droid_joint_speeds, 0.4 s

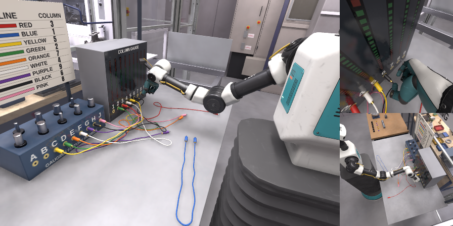R joints 42 14 65 -3 -73 78, 657 -395 70, 39 33 -86, 30 -93 -21, 11, tips 17 28 107, 18 65 108, 7 43 73, -10 41 64, -22 39 57. Torso joints 370. Base. Camera 244 512 515, 22 -85 -48, -95 -30 8

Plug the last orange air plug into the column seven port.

[-0.26, 0.26, 0.47, 0.61, -0.09, -0.68, 0.88, 0.000, 0.000, 0.000, 0.000, 0.000, 0.000, 0.000, 0.000, 0.000, 0.000, -0.002, 0.003, -0.002, 0.000, 0.004, 0.000, 0.000, 0.000, 0.000]
